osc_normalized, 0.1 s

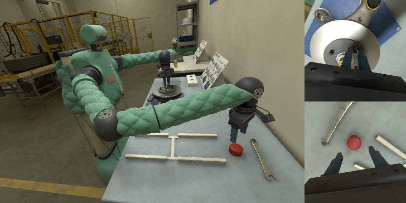R 939 -466 103, 0 0 -100, -67 -74 0, 72. L 584 9 158, 0 1 -100, 84 54 0, 17. Base. Camera 729 -973 535, -24 86 -45, 97 21 -12

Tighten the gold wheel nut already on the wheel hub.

[0.000, 0.000, 0.000, 0.000, 0.000, 0.000, -0.30, 0.000, 0.000, 0.000, 0.000, 0.000, 0.000, 0.75, 0.000, 0.000, 0.000]
